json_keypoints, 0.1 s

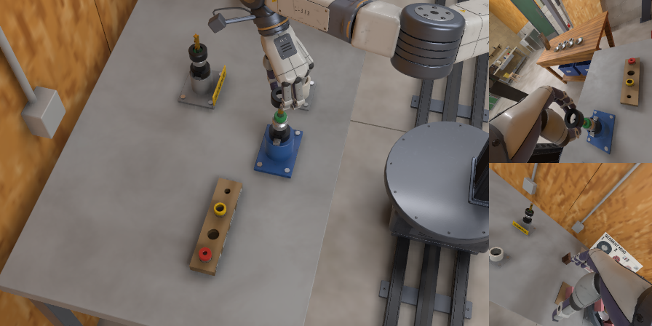R 450 37 298, 0 0 -100, 100 0 0, 96, tips 15 -12 123, 21 106 124, 4 106 125, -13 107 122, -28 104 102. L 513 436 209, 0 -1 -100, 71 -71 0, 34, tips 15 -21 124, 24 -70 125, 6 -71 125, -10 -43 56, -22 -42 51. Camera 366 1176 1184, 15 -50 -85, -97 -26 -2
{"right": {"points": [449.8, 36.7, 417.6, 391.7, 36.7, 297.7, 507.7, 36.7, 297.5], "thumb": [14.9, -11.9, 123.1], "index": [21.1, 105.6, 124.2], "middle": [3.9, 106.2, 125.3], "ring": [-12.5, 106.7, 121.6], "little": [-28.1, 104.4, 102.2]}, "left": {"points": [512.7, 436.4, 329.0, 532.0, 416.6, 209.2, 493.7, 455.0, 208.9], "thumb": [14.8, -21.4, 124.2], "index": [24.4, -70.1, 125.0], "middle": [6.1, -71.1, 125.3], "ring": [-9.9, -43.0, 55.7], "little": [-21.8, -41.6, 50.6]}}

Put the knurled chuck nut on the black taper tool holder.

{"right": {"points": [449.7, 36.7, 417.7, 391.6, 36.7, 297.8, 507.6, 36.7, 297.7]}, "left": {"points": [513.4, 437.0, 301.5, 527.7, 422.4, 181.7, 499.8, 450.3, 181.4], "thumb": [17.1, -48.9, 116.2], "index": [22.5, -56.7, 121.3], "middle": [5.3, -57.9, 121.0], "ring": [-10.0, -43.2, 55.6], "little": [-21.1, -40.8, 51.3]}}
